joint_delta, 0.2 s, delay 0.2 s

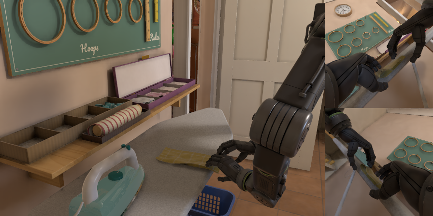R joints 21 18 -94 87 -86 -45 112, 338 132 881, 58 50 -64, 43 49 76, 39, tips 13 13 104, 18 65 105, 4 66 105, -10 66 102, -23 67 92. L joints 25 60 -106 100 -95 -70 144, 340 214 885, 71 -31 -63, -58 25 -78, 40, tips 13 -13 104, 18 -65 105, 3 -65 105, -10 -66 103, -23 -67 92. Torso joints 869. Base. Camera 79 1016 1366, 48 -82 -30, -86 -50 0

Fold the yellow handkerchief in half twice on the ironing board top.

R500500500500500500500501t500500500i500500500m500500500r500499500l500500500 L503487513504530512478501t500500500i500500500r500500500l500501500 B500500500
